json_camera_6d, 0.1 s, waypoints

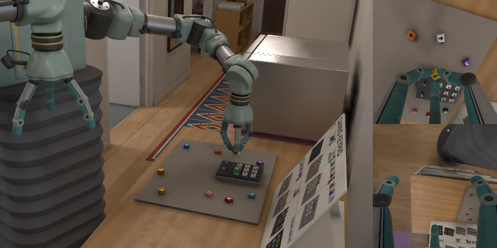R -276 -11 964, -4 92 38, 65 -27 71, 142, tips 0 -82 147, 71 41 147, -71 41 147. L 154 74 1455, -4 92 38, 89 -14 43, 15, tips 0 16 146, 14 -8 146, -14 -8 146. Base. Camera 690, 4 -92 -38
{"right": {"position": [-0.276, -0.011, 0.964], "rotation": [-0.756, -0.278, 0.593, 0.653, -0.267, 0.708], "gripper": 0.142, "thumb": [0.000, -0.082, 0.147], "index": [0.071, 0.041, 0.147], "middle": [-0.071, 0.041, 0.147]}, "left": {"position": [0.154, 0.074, 1.455], "rotation": [-0.454, -0.356, 0.817, 0.890, -0.141, 0.433], "gripper": 0.015, "thumb": [0.000, 0.016, 0.146], "index": [0.014, -0.008, 0.146], "middle": [-0.014, -0.008, 0.146]}, "base": [0.000, 0.000, 0.000]}

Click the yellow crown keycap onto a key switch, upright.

{"right": {"position": [-0.276, -0.010, 0.963], "rotation": [-0.756, -0.278, 0.593, 0.654, -0.267, 0.708], "gripper": 0.142, "thumb": [0.000, -0.082, 0.147], "index": [0.071, 0.041, 0.147], "middle": [-0.071, 0.041, 0.147]}, "left": {"position": [0.163, 0.074, 1.425], "rotation": [-0.276, -0.377, 0.884, 0.960, -0.070, 0.271], "gripper": 0.001, "thumb": [0.000, 0.013, 0.146], "index": [0.009, -0.005, 0.144], "middle": [-0.011, -0.006, 0.145]}, "base": [0.000, 0.000, 0.000]}
